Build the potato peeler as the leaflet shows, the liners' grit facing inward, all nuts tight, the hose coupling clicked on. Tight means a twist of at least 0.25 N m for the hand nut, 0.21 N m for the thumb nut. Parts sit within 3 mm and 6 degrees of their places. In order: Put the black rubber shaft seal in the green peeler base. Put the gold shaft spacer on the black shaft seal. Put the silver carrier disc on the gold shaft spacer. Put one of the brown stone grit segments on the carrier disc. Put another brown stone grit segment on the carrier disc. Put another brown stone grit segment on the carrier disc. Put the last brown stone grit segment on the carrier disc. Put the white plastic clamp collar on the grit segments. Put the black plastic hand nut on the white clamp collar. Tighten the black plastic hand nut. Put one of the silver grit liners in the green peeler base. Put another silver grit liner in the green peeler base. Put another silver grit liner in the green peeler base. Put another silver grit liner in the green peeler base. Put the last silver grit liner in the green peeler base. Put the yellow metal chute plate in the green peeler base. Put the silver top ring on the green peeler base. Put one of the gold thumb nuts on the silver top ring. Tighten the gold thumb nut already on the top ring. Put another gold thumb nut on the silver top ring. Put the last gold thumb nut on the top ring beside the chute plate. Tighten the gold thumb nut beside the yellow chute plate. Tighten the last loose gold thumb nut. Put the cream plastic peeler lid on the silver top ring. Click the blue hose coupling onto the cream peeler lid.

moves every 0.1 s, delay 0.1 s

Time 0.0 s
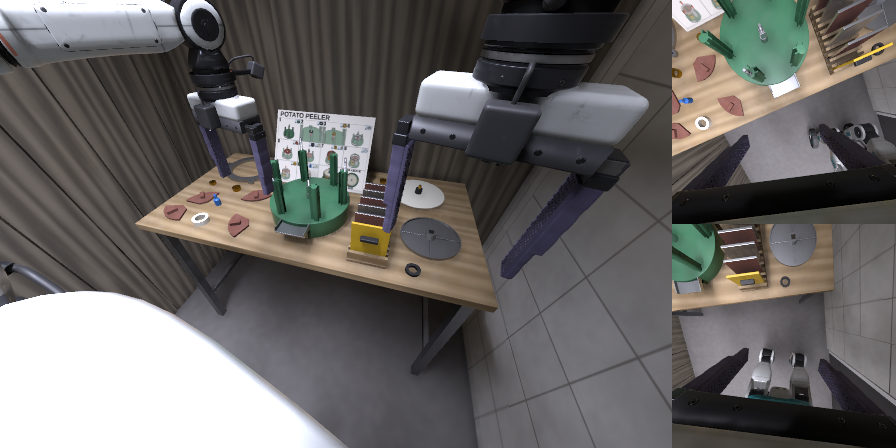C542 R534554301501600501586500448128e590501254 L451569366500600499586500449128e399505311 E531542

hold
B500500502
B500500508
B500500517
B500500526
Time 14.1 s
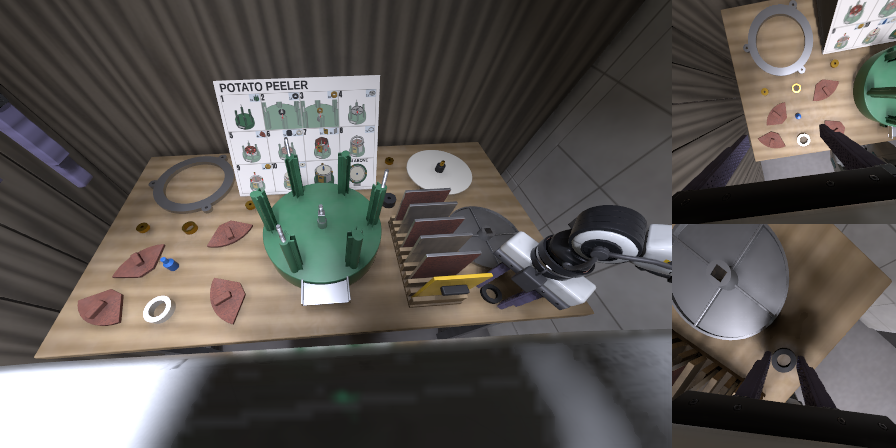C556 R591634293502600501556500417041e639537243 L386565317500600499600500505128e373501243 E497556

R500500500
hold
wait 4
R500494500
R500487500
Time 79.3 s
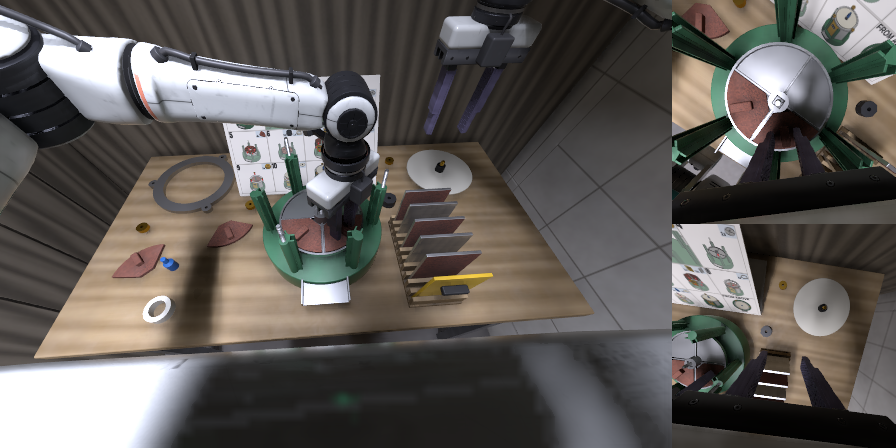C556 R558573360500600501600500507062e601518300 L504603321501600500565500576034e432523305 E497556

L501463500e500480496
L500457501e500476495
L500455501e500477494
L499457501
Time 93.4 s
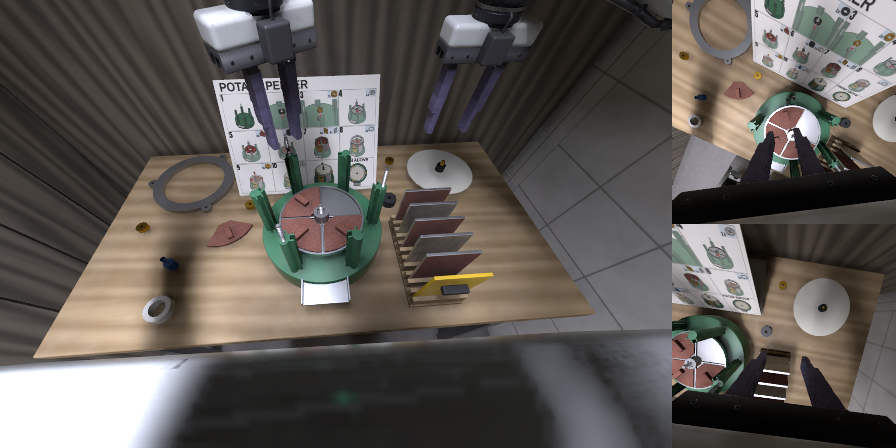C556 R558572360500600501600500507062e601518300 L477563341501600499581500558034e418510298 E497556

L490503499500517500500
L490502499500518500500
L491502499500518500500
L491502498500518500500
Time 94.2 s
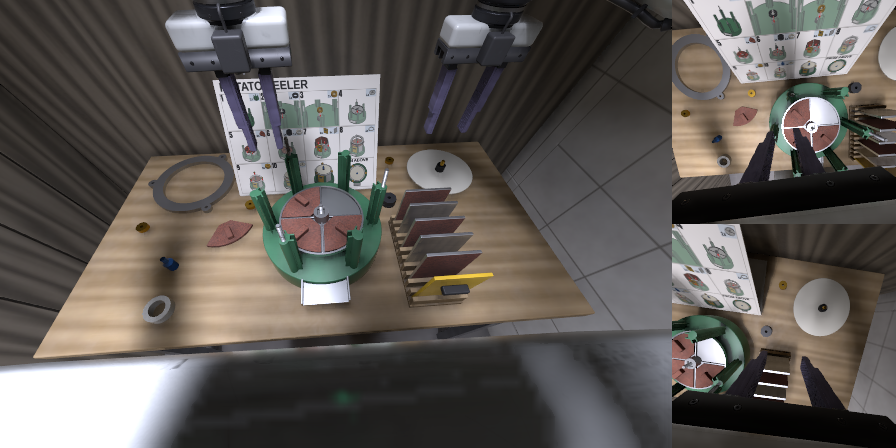C556 R558573360500600501600500507062e601519300 L469565340500600499600500507034e410513296 E497556

L489502499500518500500
L490503499500518500500
L490502499500518500500
L490502499500518500500
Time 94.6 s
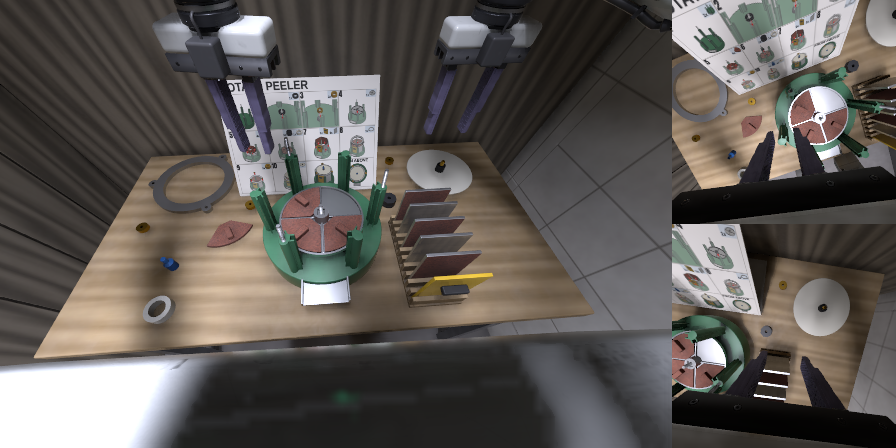C556 R558573360500600501600500507062e601519300 L465566340500600500598500479034e406515295 E497556

L490502499500518500500
L490502499500518501500
L490502498500518501500
L490502498499518500500
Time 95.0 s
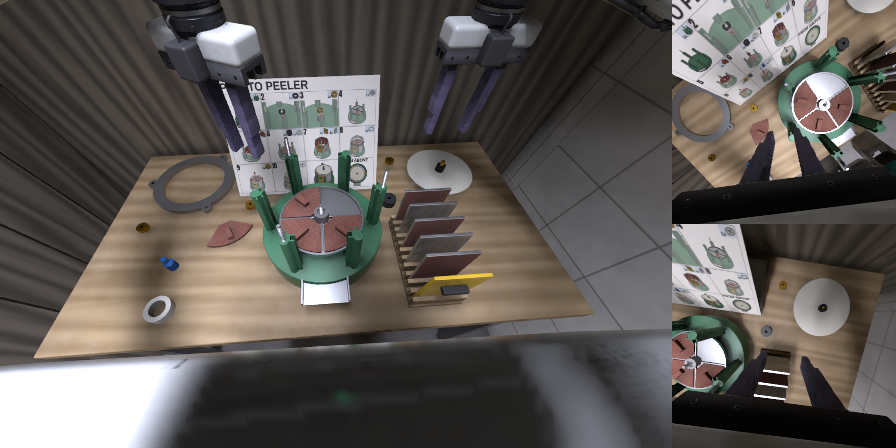C556 R558573360500600501600500507062e601519300 L461567339500600500588500453034e403517293 E497556

L490501498499519500500
L491501498500518500500e493500495
L491502499500518500500e492500495
L491502499500518500500
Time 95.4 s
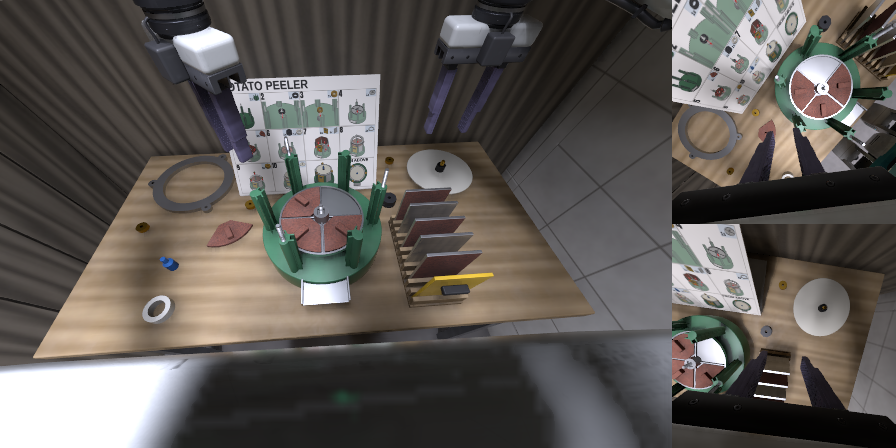C556 R558573360500600501600500507062e601519300 L456568338500600499569499428034e400518292 E497556

L490503499500518500500
L490503499500518500500
L491503500500518500500
L491503500500518500500
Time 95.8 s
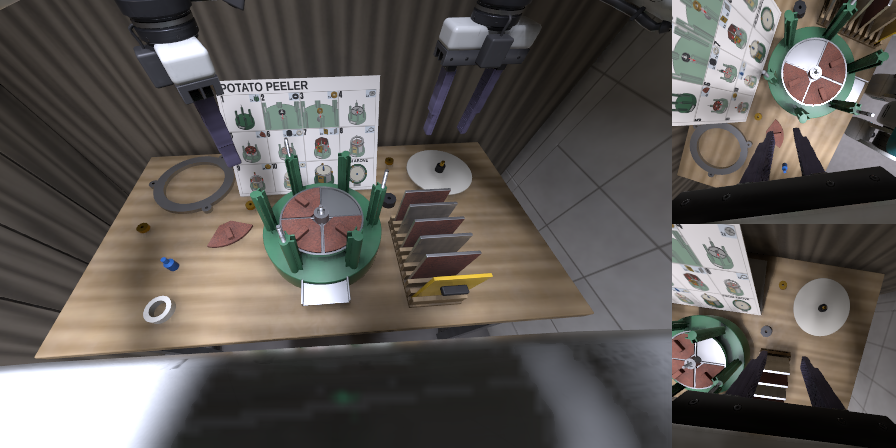C556 R558573360500600501600500507062e601519300 L453569338500600499550500413034e397520290 E497556

L490503499500519500500
L490502499500519500500
L490502499500518500500
L490502499500518501500
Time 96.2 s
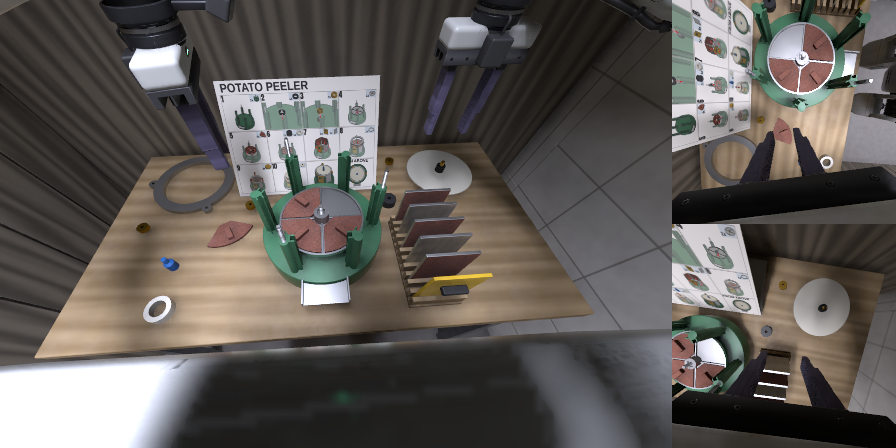C556 R558573360500600501600500507062e601519300 L449570337500600499523499403034e394522288 E497556

L490502499500518501500e494500495
L490502499500518500500e493499494
L490502498500518500500
L490502498500518500500
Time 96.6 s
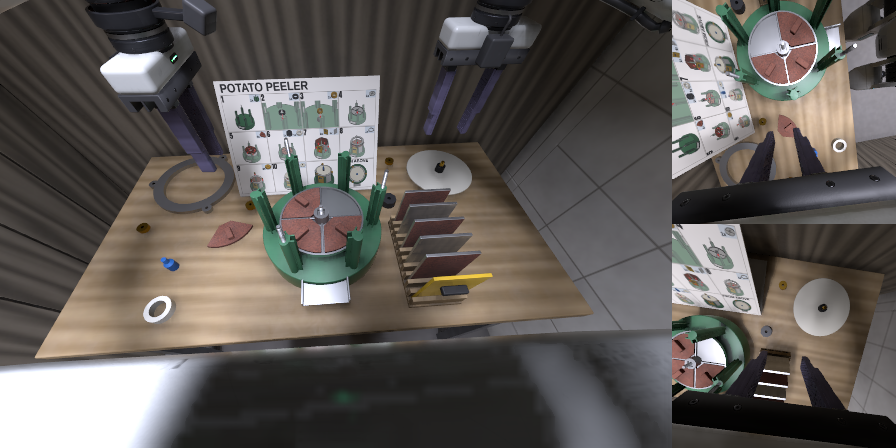C556 R558573360500600501600500507062e601519300 L445571337499600500495500400034e391523286 E497556

L490502499500518500500
L490502500500518500500
L491502499500518500500
L491502499500518500500
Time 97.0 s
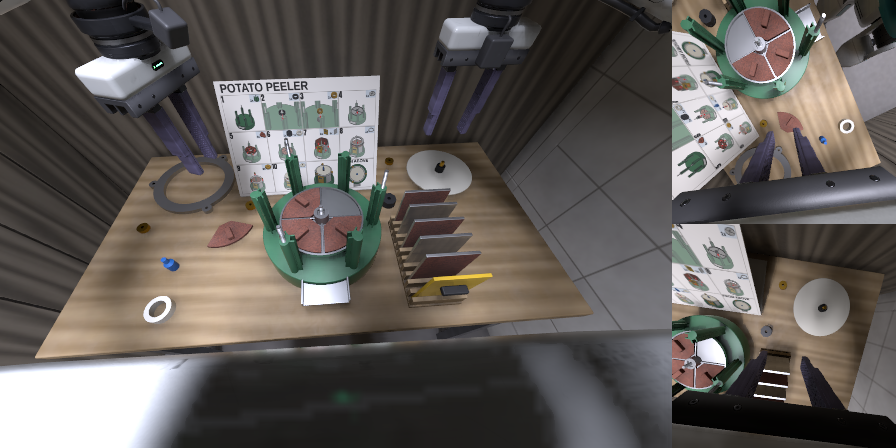C556 R558573360500600501600500507062e601519300 L440572336499600500468500405034e388525284 E497556

L490502499500518500500
L490502499500519500500
L490503499500519500500
L490504498500518500500
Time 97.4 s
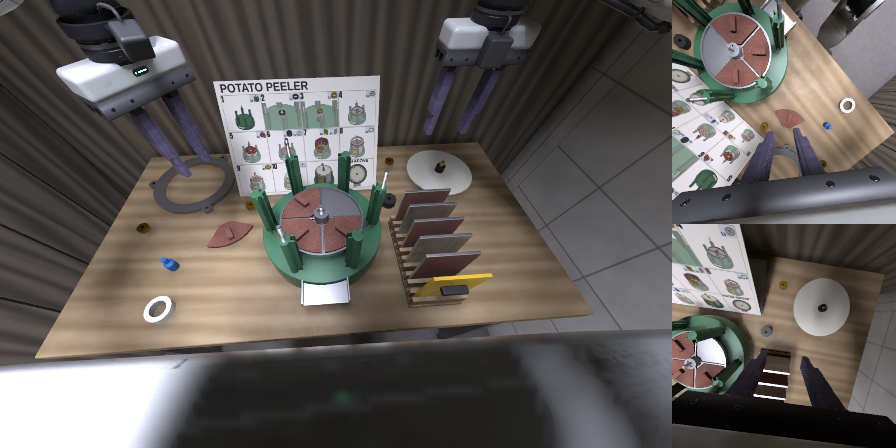C556 R558573360500600501600500507062e601519300 L436573335499600500442500418034e386526282 E497556

L491508498500518500500
L491514499500518500500
L491527500500517500500e493509493
L493536500500514500500e493511493
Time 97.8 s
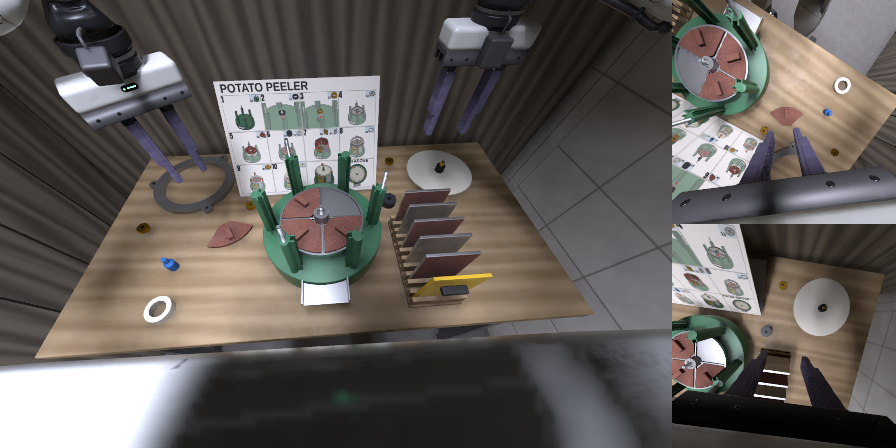C556 R558573360500600501600500507062e601519300 L432580334499600500422500437034e383529279 E497556

L496525499500508500500
L499508500
hold
L500500500
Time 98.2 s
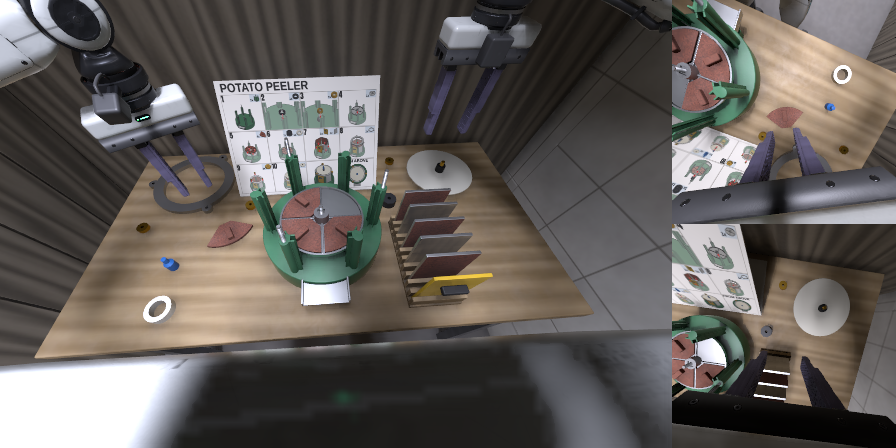C556 R558573360500600501600500507062e601519300 L431587334499600500418500443034e382531278 E497556

L499503500500500500500
L498521499500502500500
L497539499500504500500
L498546500
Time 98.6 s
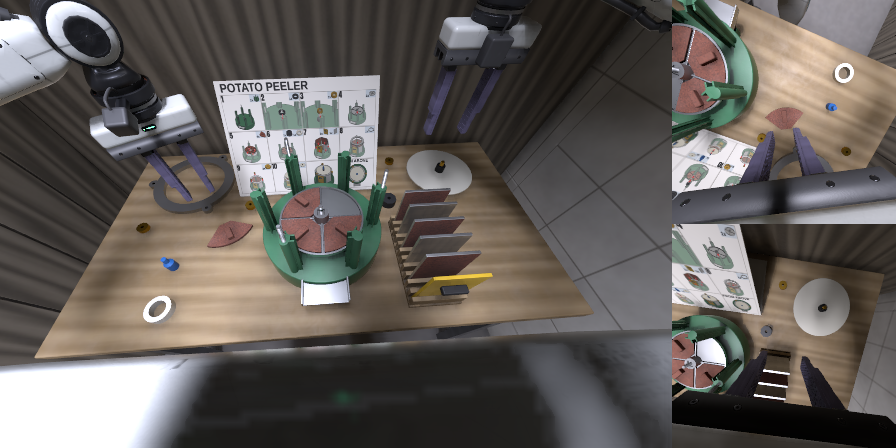C556 R558573360500600501600500507062e601519300 L430596334499600500416500445034e381535277 E497556

L499545501
L500544501
L500543500e501513500
L500539500
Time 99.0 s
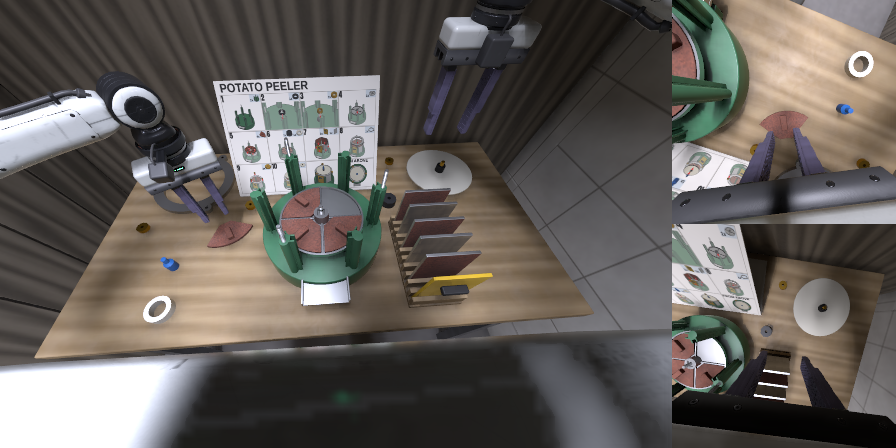C556 R558573360500600501600500507062e601519300 L430615334499600500416499446034e382542277 E497556

L500534500
L499528499
L500522500
L500515501
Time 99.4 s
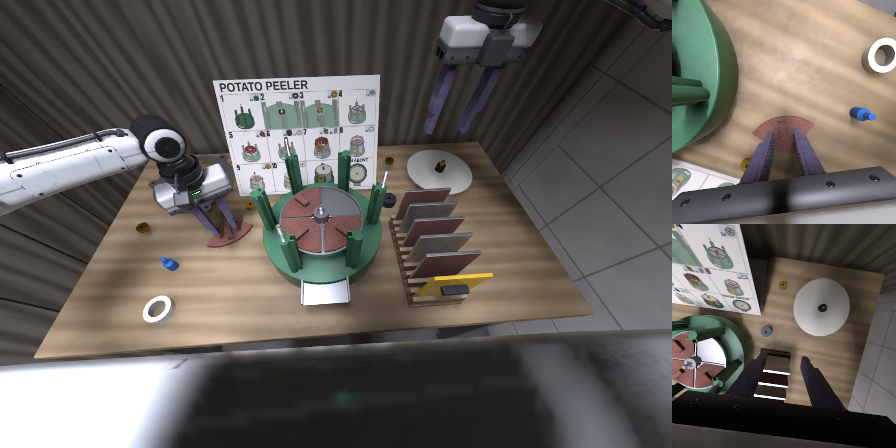C556 R558573360500600501600500507062e601519300 L430628334499600500416500446034e383547277 E497556

L500510500
L500505500
hold
hold
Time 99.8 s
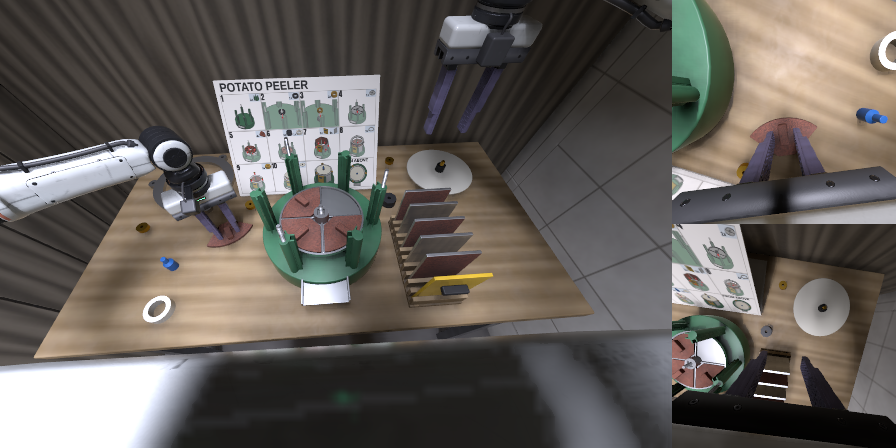C556 R558573360500600501600500507062e601519300 L430631334500600500416500446034e383548278 E497556

hold
L500500500500500500466
hold
hold
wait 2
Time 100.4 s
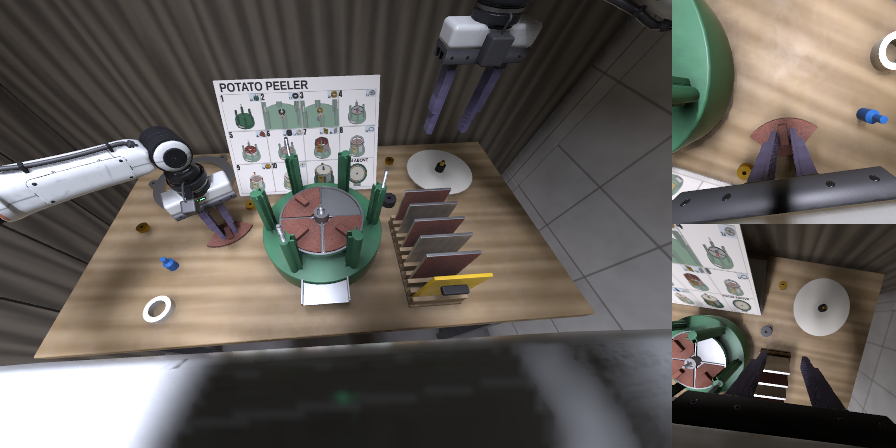C556 R558573360500600501600500507062e601519300 L430631334500600500416500446015e383548277 E497556

hold
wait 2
L500495500500499500500
L500489500500498500500
L500479500500497500500
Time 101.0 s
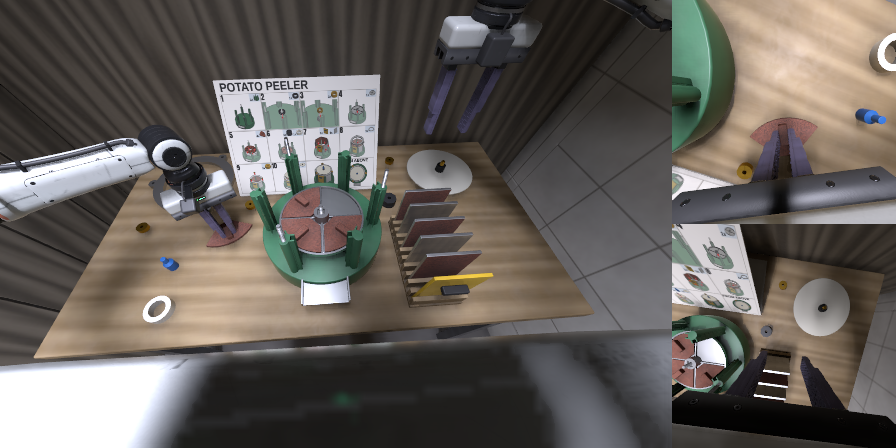C556 R558573360500600501600500507062e601519300 L430628334499600500417500445015e383547277 E497556

L500470499500496500500
L501462500500494500500
L500457500500493500500e497482499
L501453500500492500500e498480500
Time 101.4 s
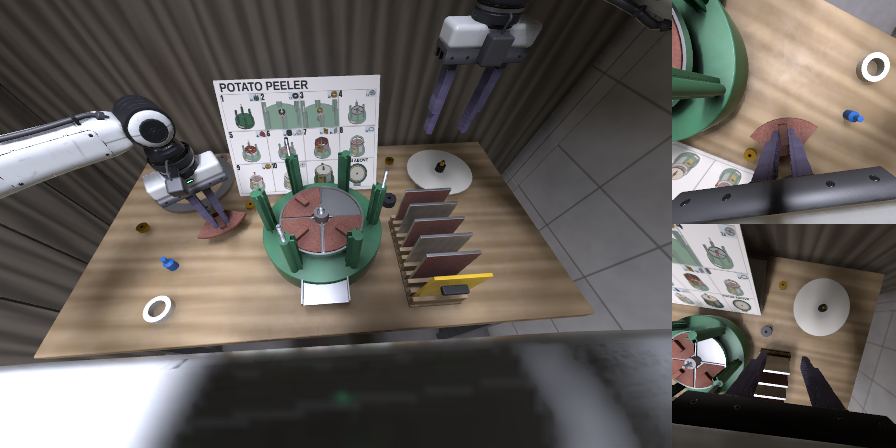C556 R558573360500600501600500507062e601519300 L430613334499600501422500438015e381542276 E497556

L501451501500492500500e500481502
L501450500499492500500e501482503
Re500497500 L502450499499491500500e503481503
L505452500500489500500
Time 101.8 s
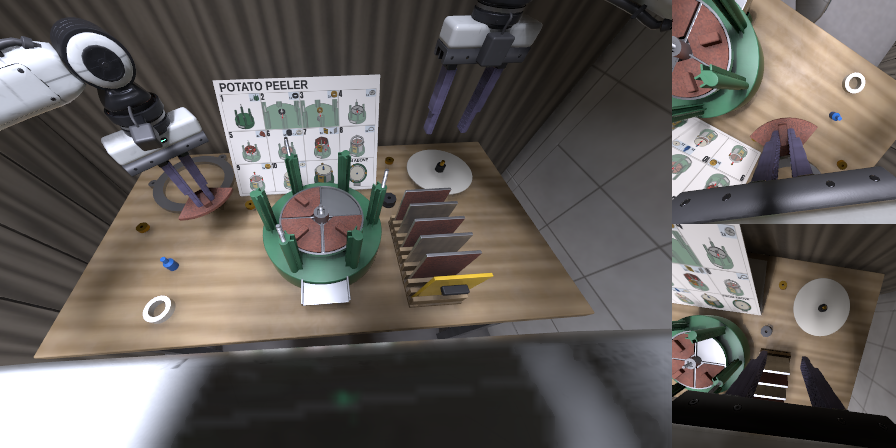C556 R558573360500600501600500507062e601518300 L431591334500600501431500428015e381533277 E497556

L508454502500487500500
L513457503500484500500
L519462502500483500500
L524471502500483500500e517480514
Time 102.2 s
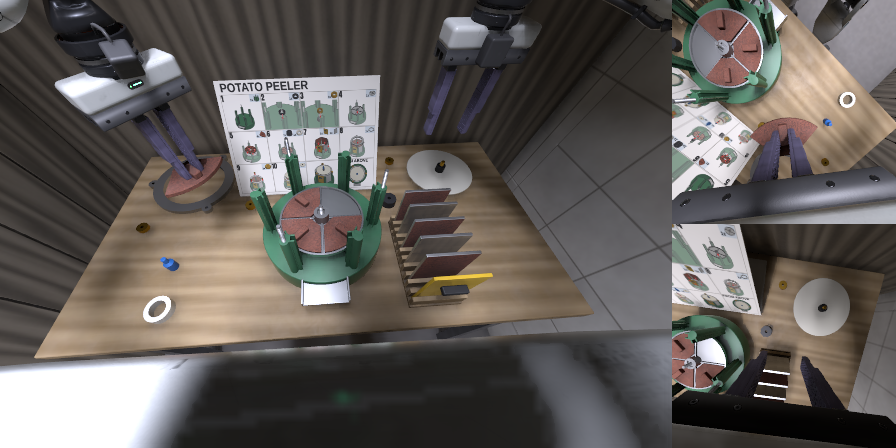C556 R558573360500600501600500507062e601518300 L436572335499600501449500414015e386526282 E497556

L526479503500482500500e518476512
L527487504500482500500e518481512
L529492504500482500500e519489513
L531496504500482500500e520493514
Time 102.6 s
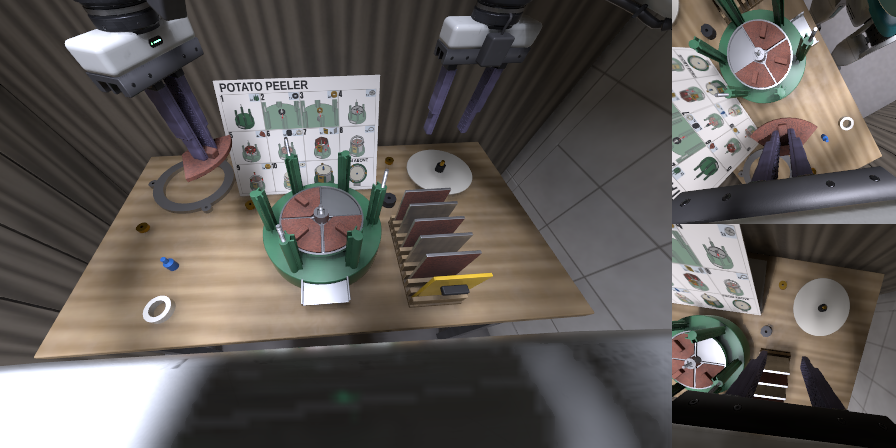C556 R558573360500600501600500507062e601518300 L450565337499600500478500402015e394518287 E497556

L532498504500482500500e521494514
L532498503500483499500
L532498503501483499500
L532498503501482500500
